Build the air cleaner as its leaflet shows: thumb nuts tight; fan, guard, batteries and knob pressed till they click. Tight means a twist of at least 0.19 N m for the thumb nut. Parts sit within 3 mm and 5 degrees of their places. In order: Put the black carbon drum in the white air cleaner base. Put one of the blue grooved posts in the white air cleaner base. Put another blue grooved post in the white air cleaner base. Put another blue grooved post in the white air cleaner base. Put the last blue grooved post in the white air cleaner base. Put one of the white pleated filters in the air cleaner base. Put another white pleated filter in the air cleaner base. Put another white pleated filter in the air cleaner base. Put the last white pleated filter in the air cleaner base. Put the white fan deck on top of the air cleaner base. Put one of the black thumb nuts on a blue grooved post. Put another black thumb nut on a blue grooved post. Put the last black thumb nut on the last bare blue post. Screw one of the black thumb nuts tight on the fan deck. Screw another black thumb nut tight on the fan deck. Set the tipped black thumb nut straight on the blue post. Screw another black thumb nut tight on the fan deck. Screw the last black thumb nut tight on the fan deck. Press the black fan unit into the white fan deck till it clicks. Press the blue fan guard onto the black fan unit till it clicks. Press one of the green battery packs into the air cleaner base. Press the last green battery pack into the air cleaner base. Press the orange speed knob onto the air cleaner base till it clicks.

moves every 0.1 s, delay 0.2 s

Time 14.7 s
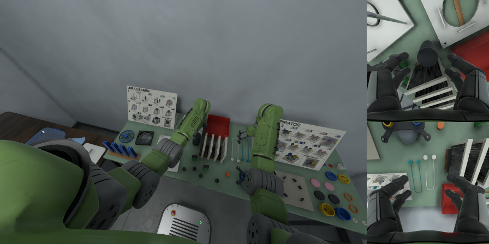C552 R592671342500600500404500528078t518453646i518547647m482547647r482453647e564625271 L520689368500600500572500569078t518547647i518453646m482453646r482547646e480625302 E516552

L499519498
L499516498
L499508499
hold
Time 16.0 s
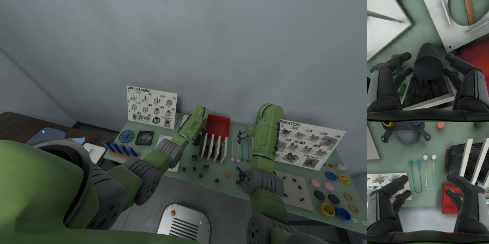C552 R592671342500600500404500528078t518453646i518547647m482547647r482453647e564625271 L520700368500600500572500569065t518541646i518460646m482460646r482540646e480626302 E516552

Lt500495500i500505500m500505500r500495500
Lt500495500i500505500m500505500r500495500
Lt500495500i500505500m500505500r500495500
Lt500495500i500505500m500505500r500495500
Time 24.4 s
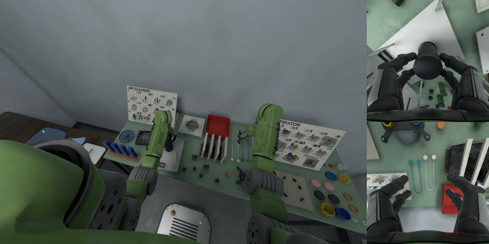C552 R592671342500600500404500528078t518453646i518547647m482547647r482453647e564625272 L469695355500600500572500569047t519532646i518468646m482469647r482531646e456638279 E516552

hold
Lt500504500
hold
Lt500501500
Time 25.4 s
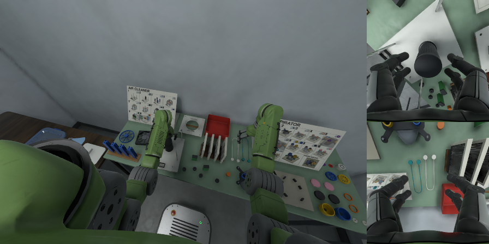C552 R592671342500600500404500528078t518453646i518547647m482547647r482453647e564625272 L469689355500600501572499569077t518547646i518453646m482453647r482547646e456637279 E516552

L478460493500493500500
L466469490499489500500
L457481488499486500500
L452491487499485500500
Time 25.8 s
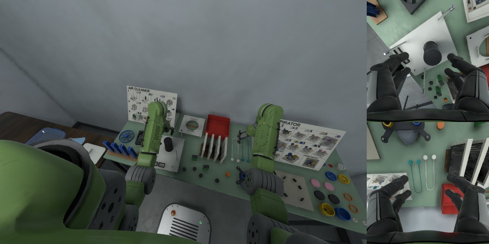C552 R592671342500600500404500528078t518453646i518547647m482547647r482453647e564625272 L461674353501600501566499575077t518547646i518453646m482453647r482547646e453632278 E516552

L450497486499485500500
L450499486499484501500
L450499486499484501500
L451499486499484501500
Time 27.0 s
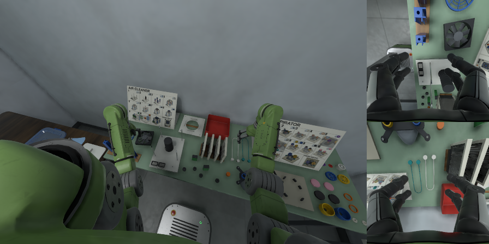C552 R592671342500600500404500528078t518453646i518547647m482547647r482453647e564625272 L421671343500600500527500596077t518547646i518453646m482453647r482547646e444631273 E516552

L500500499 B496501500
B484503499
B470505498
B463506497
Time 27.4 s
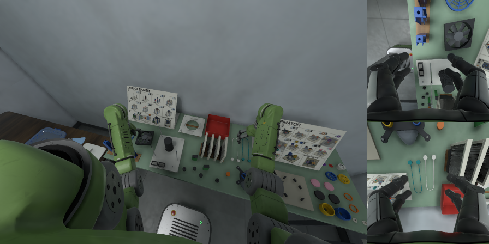C552 R592672341500600500404500528078t518453646i518547647m482547647r482453647e563625270 L420671342500600500527500596077t518547646i518453646m482453647r482547646e443631270 E516552

B469505498
B483503499
hold
hold
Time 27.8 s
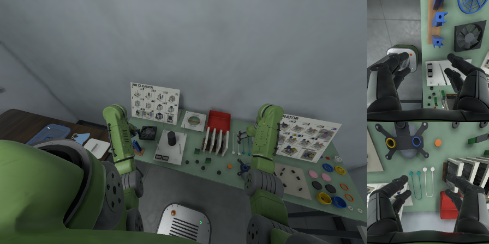C551 R593669344500600501404500528078t518453646i518547647m482547647r482453647e566625276 L421670344500600501527499596077t518547646i518453646m482453647r482547646e446631277 E516552

hold
hold
hold
hold
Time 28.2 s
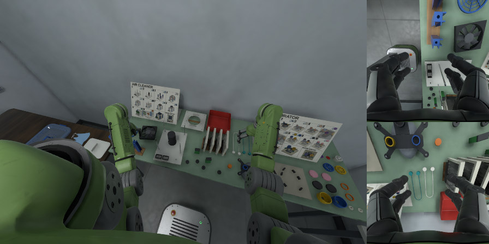C552 R592672341500600499404500528078t518453646i518547647m482547647r482453647e563624269 L420672342500600499527501596077t518547646i518453646m482453647r482547646e443631270 E516552

hold
hold
hold
hold
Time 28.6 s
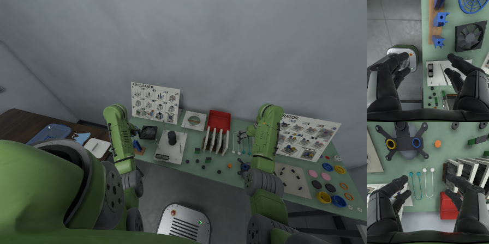C552 R593670343500600501404500528078t518453646i518547647m482547647r482453647e565625274 L421671343500600501527499596077t518547646i518453646m482453647r482547646e445631274 E516552

L500506507t500495500i500505500m500505500r500495500
L498512510t500489500i500511500m500511500r500489500
L497515513t500488500i500512500m500512500r500488500
L497515514500500500500t500493500i500507500m500507500r500493500
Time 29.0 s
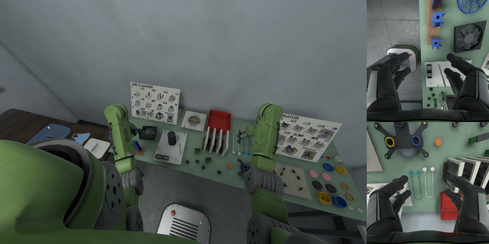C552 R592671342500600500404500528078t518453646i518547647m482547647r482453647e564625271 L420674345500600500527500596068t518542647i518458646m482458647r482542646e443632274 E516552

L498513513t500496499i500507499m500507499r500493499
L499510511t500498500i500502500m500502500r500498500
L499506506i500502500m500502500r500498500
L500502502t500493499i500509499m500509499r500491499
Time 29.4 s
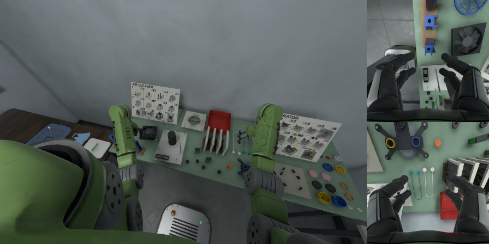C552 R592671342500600500404500528078t518453646i518547647m482547647r482453647e565625272 L420680352500600499527501596050t518533646i518467646m482467646r482533646e443633280 E516552

Lt500498500i500502500m500502500r500498500
Lt500497500i500505500m500505500r500495500
Lt500502501i500497501m500498501r500502501
hold
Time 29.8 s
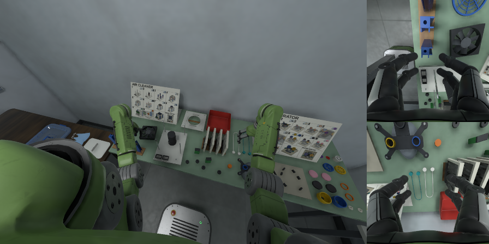C552 R592671342500600500404500528078t518453646i518547647m482547647r482453647e564625272 L419680352500600500527500596042t518530646i518471646m482471646r482529646e442634280 E516552

Lt500501500
Li500499500
L500501499m500499500r500501500
R500499498 L499511498
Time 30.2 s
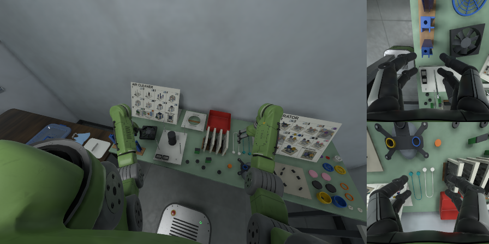C552 R592671342500600500404500528078t518453646i518547647m482547647r482453647e564625272 L419680352500600500527500596045t518531646i518469647m482470647r482530647e442634280 E516552

L499521498
L499525498
L499521499
L499512499
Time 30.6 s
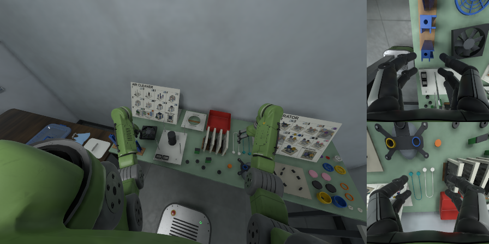C552 R592671342500600500404500528078t518453646i518547647m482547647r482453647e564625272 L419689352500600499527501596045t518531646i518469647m482469647r482531647e443636279 E516552

L499504499
hold
hold
hold
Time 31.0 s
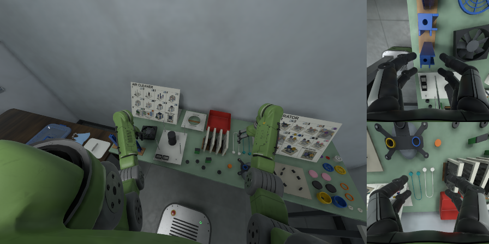C552 R592671342500600500404500528078t518453646i518547647m482547647r482453647e564625271 L419691352500600499527501596045t518531646i518469647m482469647r482531647e443637279 E516552

hold
Lt500496500i500505500m500505500r500495500
hold
Lt500495500i500505500m500505500r500495500
Lt500496500i500505500m500505500r500495500
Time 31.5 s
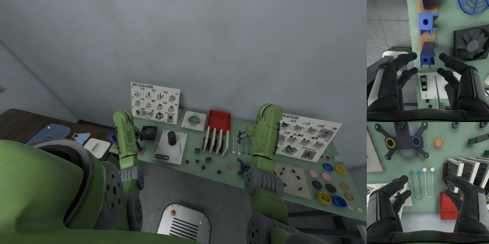C552 R592671342500600500404500528078t518453646i518547647m482547647r482453647e564625272 L419691352500600500527500596039t518528646i518472647m482472647r482527647e443637279 E516552

Lt500496500i500505500m500505500r500495500
Lt500496500i500505500m500505500r500495500
Lt500496500i500505500m500505500r500495500
Lt500496500i500505500m500505500r500495500
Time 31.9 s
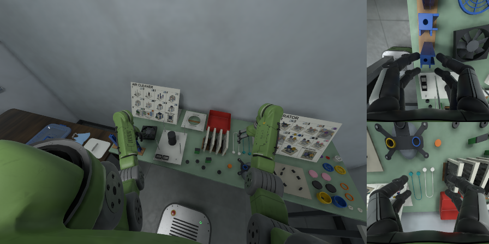C552 R592671342500600500404500528078t518453646i518547647m482547647r482453647e564625272 L419691352500600500527500596027t518522646i518479647m482479647r482521647e443637279 E516552

Lt500496500i500505500m500505500r500495500
Lt500496500i500502500m500505500r500495500
Lt500495500i500499500m500505500r500495500
Lt500495500m500505500r500495500
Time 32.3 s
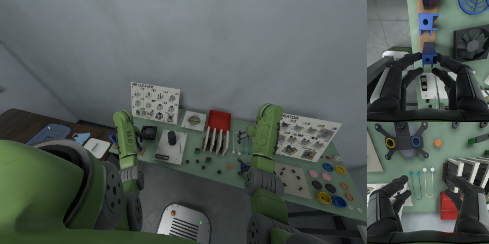C552 R592671342500600500404500528078t518453646i518547647m482547647r482453647e564625272 L419691352500600500527500596021t518519647i518482647m482484647r482516647e443637279 E516552

Lt500495500m500505500r500495500
Lt500494500m500506500r500495500
L501497499t500494500m500506500r500495500
L501494499t500494500m500506500r500494500
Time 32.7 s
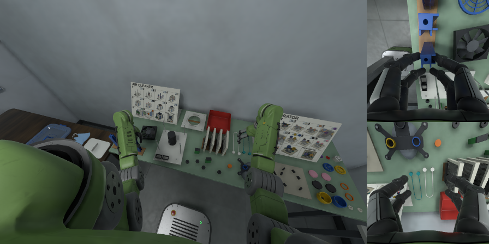C552 R592671342500600500404500528078t518453646i518547647m482547647r482453647e564625272 L419691352500600500527500596018t518513647i518479647m482490647r482510647e443637279 E516552

L500486499t500495497i500509497m500506497r500494497
L500475499t500488493i500523491m500517490r500483490
L500469499t500480489i500534484m500527483r500473483
L500468499t500478488i500534483m500528481r500472482
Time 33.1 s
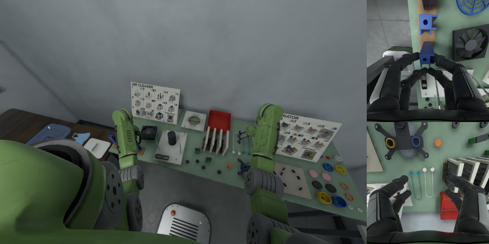C552 R592671342500600500404500528078t518453646i518547647m482547647r482453647e564625271 L419686352500600500527500596015t518511647i518480647m482495646r482506646e442636279 E516552

L500475499t500478488m500528482r500472482
L500487499
hold
hold
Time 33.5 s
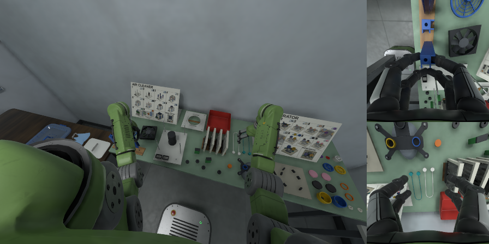C552 R592671342500600500404500528078t518453646i518547647m482547647r482453647e564625272 L419676352500600500527500596013t518510646i518481646m482495645r482505645e442632281 E516552

hold
L502485499
L506471499
L518462501500499500500
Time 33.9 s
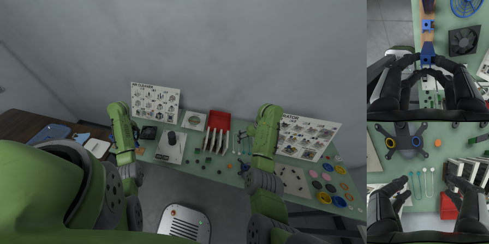C552 R592671342500600500404500528078t518453646i518547647m482547647r482453647e565625271 L419672352500600500527500596013t518510646i518481646m482495645r482505645e442631281 E516552

L531463502
L540465504
L545469505499499499500
L548471506
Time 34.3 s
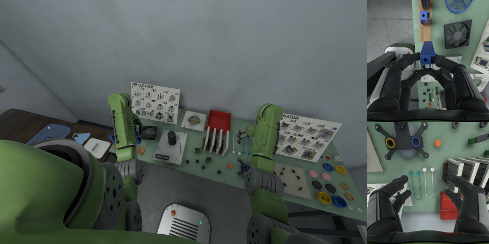C552 R592671342500600500404500528078t518453646i518547647m482547647r482453647e564625272 L432658354500600500526500597013t518510646i518481646m482495645r482505645e445623282 E516552

L547472505499499499500
Re500501501 L544475503499499499500e513470503
Re500502501 L538481501e511477502
L525493495500499499500
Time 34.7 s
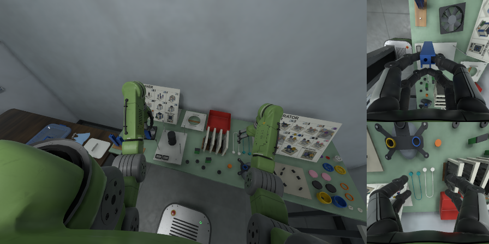C552 R592671342500600500404500528078t518453646i518547647m482547647r482453647e564625272 L449649355500600499524501597013t518510646i518481646m482495645r482505645e450612283 E516552

L512505490
L503508491
L500505495
hold
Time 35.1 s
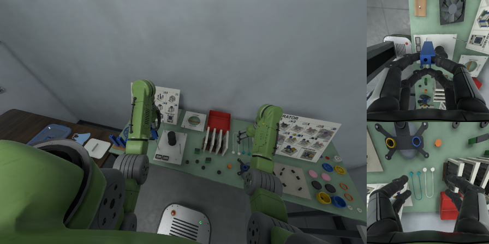C552 R592672342500600500404500528078t518453646i518547647m482547647r482453647e564626272 L456649353501600499524501597013t518510646i518481646m482495645r482505645e452613281 E516552

L500500499
hold
hold
hold
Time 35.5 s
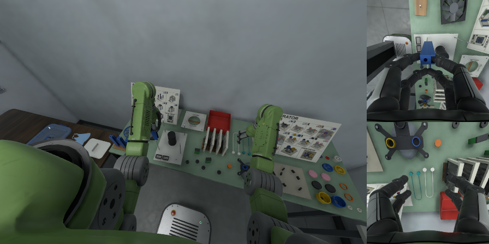C552 R592672342500600500404500528078t518453646i518547647m482547647r482453647e564626272 L456650353501600498524501597013t518510646i518481646m482495645r482505645e452613281 E516552

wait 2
L499499498
hold
L499499498
hold
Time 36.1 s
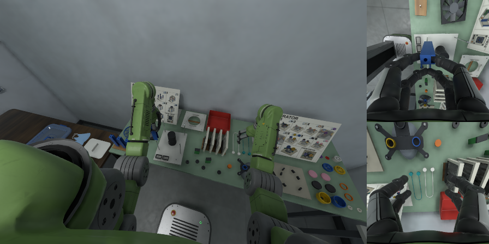C552 R592672342500600500404500528078t518453646i518547647m482547647r482453647e564626272 L456650353501600498524501597013t518510646i518481646m482495645r482505645e452613281 E516552

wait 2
L499502499
L499504498
L499505498
L499505498
L499506499
